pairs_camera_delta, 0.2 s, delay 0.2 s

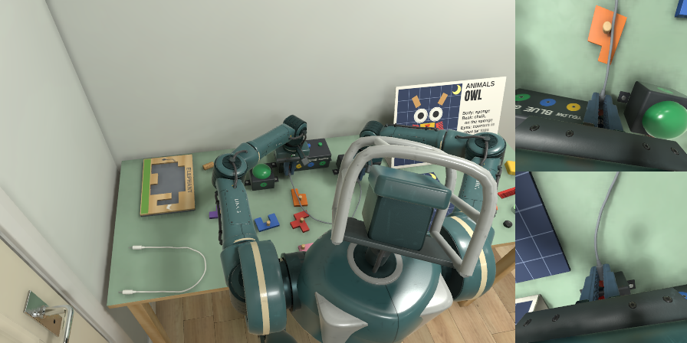R 350 20 1255, -1 66 75, -99 12 -12, 10. L 111 -1 1267, -2 66 75, -99 11 -12, 10. Base. Camera 1735, 2 -65 -76

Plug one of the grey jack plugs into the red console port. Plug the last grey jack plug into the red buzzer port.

R: position x=-2 y=-9 z=+7 rotation rx=+0.4 ry=-0.1 rz=+0.1 grip=-10 | L: position x=-2 y=-9 z=+7 rotation rx=+0.5 ry=-0.1 rz=+0.0 grip=-10 | base forward=+0 left=+0 turn_left=+0.0
